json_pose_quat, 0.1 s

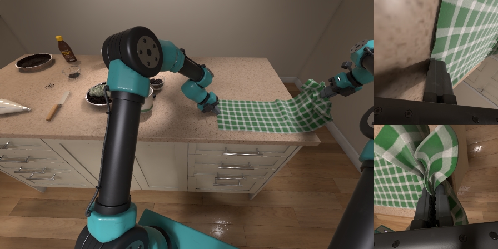R 805 -357 1057, 19 39 -90, 28 -90 -33, 6. L 667 89 933, 21 -67 -71, 21 -68 71, 0. Camera 44 27 1500, 63 23 -74, 35 -94 0
{"right": {"position": [0.805, -0.357, 1.057], "rotation": [0.185, -0.968, -0.121, -0.121], "gripper": 0.006}, "left": {"position": [0.667, 0.089, 0.933], "rotation": [0.378, 0.914, 0.137, 0.059], "gripper": 0.000}}

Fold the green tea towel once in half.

{"right": {"position": [0.814, -0.389, 1.019], "rotation": [0.212, -0.959, -0.105, -0.157], "gripper": 0.005}, "left": {"position": [0.667, 0.088, 0.930], "rotation": [0.376, 0.914, 0.137, 0.058]}}
